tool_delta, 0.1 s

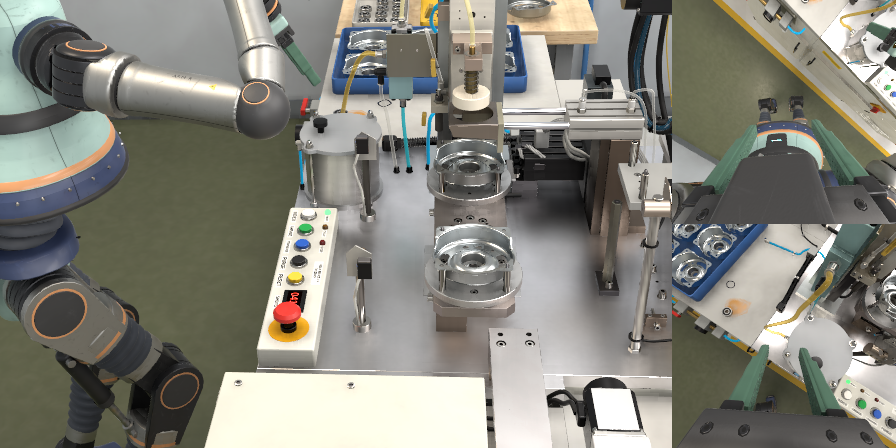R -89 721 1572, 45 87 18, 39 -1 -92, 44. L -370 545 1667, 0 100 0, 64 0 -77, 80. Camera 926, -3 55 83, 100 5 0

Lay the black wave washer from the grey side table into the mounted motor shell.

R512456523505501493500 L500500500
